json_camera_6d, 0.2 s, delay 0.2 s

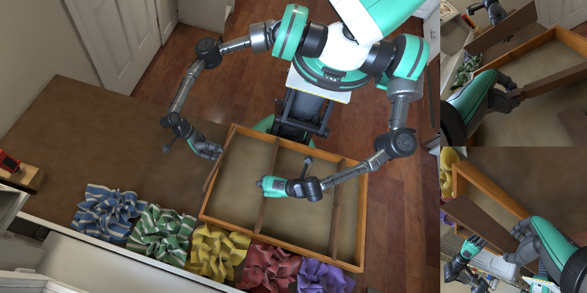R -1 28 1003, 95 29 -8, -7 47 88, 44, tips 16 14 125, 21 73 125, 4 72 125, -12 68 122, -27 68 109. L 183 152 1035, -6 30 95, 97 26 -2, 10, tips 15 -34 124, 23 -59 125, 6 -60 125, -10 -43 56, -22 -42 51. Base. Camera 1764, 7 -47 -88
{"right": {"position": [-0.001, 0.028, 1.003], "rotation": [-0.298, 0.830, -0.472, -0.070, 0.474, 0.878], "gripper": 0.044, "thumb": [0.016, 0.014, 0.125], "index": [0.021, 0.073, 0.125], "middle": [0.004, 0.072, 0.125], "ring": [-0.012, 0.068, 0.122], "little": [-0.027, 0.068, 0.109]}, "left": {"position": [0.183, 0.152, 1.035], "rotation": [0.253, -0.918, 0.307, 0.965, 0.260, -0.017], "gripper": 0.010, "thumb": [0.015, -0.034, 0.124], "index": [0.023, -0.059, 0.125], "middle": [0.006, -0.060, 0.125], "ring": [-0.010, -0.043, 0.056], "little": [-0.022, -0.042, 0.051]}, "base": [0.000, 0.000, 0.000]}

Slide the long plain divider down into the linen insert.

{"right": {"position": [-0.001, 0.027, 1.002], "rotation": [-0.298, 0.830, -0.472, -0.070, 0.474, 0.878], "gripper": 0.029, "thumb": [0.017, 0.046, 0.118], "index": [0.021, 0.054, 0.120], "middle": [0.005, 0.062, 0.123], "ring": [-0.013, 0.066, 0.121], "little": [-0.027, 0.068, 0.109]}, "left": {"position": [0.183, 0.149, 1.028], "rotation": [0.254, -0.926, 0.280, 0.965, 0.260, -0.016], "gripper": 0.000, "thumb": [0.020, -0.060, 0.113], "index": [0.021, -0.046, 0.120], "middle": [0.006, -0.048, 0.119], "ring": [-0.010, -0.043, 0.056], "little": [-0.021, -0.041, 0.051]}, "base": [0.000, 0.000, 0.000]}
